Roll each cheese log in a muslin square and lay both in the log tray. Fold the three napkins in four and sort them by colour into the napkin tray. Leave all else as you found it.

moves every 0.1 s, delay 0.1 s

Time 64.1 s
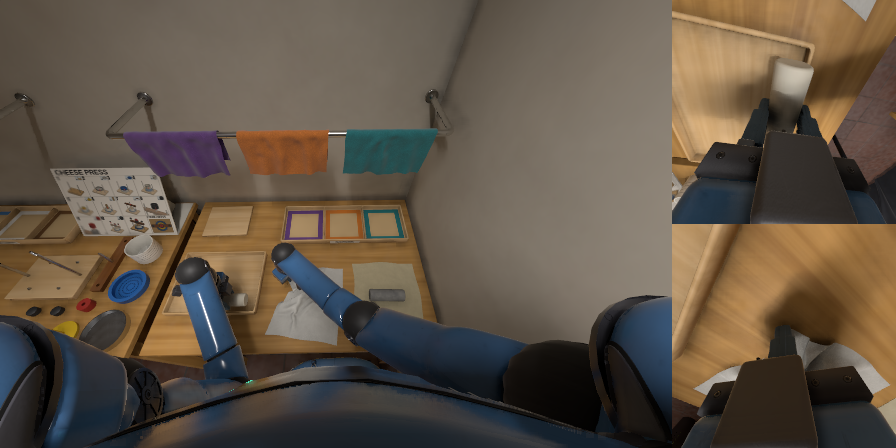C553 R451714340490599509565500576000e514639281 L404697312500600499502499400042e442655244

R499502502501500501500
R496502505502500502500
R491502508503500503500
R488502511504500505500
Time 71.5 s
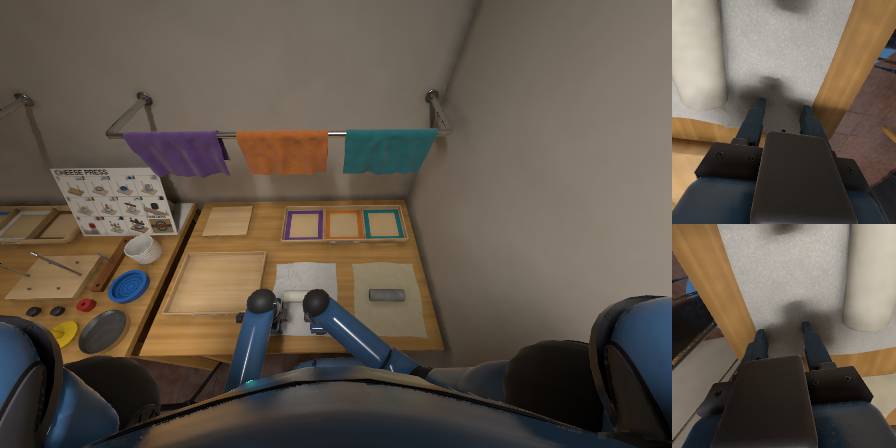C553 R484715297500600500500500600050e547655248 L447715298500600499500499400051e441652218

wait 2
R500502501500500500491 L500501501500500500492
R500502502500500500490 L500501502
R500502504500500500490 L500501504
R500502505 L500501505500500500492
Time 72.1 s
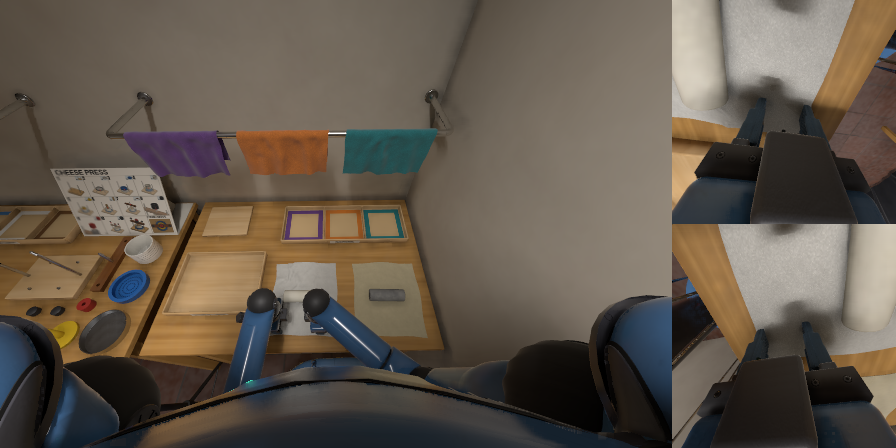C553 R484715297500600500500500600050e547655249 L447715298500600499500499400043e441652219

R500502505500500500490 L500501505
R500502505500500500490 L500501505500500500492
R501502505500500500490 L500501505
R501502505500500500490 L500501505500500500492
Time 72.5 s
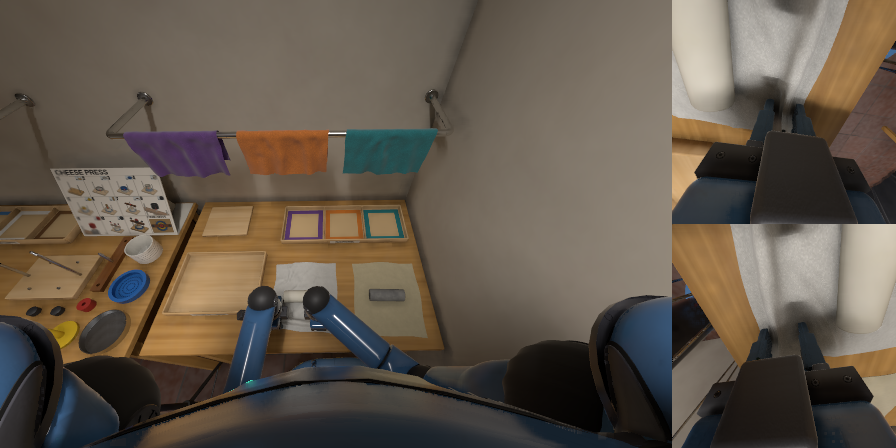C553 R484715299500600500500500600040e546655250 L447715300500600499500499400027e441653221

R501502505 L500501505
R501502504500500499490 L500501505500500500492
R500502505501500499490 L500501505
R500502505501500500490 L500501504500500500496
